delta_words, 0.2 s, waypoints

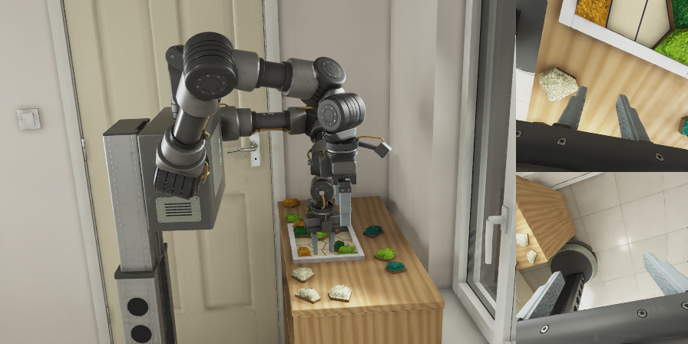R 154 463 1181, 0 100 0, -4 0 -100, 110. L 164 818 1745, 0 100 0, 98 0 18, 42. Base. Camera 895, -2 30 95, 100 5 0

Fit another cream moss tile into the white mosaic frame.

R up 1 L left 20 near 56 cw 13 B500500500
